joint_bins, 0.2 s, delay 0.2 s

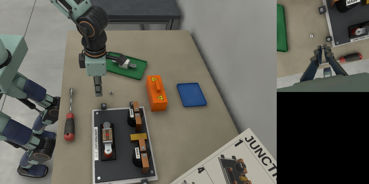R joints 9 20 -9 108 4 52 -28, 464 -127 71, 0 0 -100, 14 -99 0, 9. Torso joints 297. Camera 555 -620 674, 7 63 -77, 100 0 9

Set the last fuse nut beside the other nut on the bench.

126 131 129 133 129 120 131 0 128
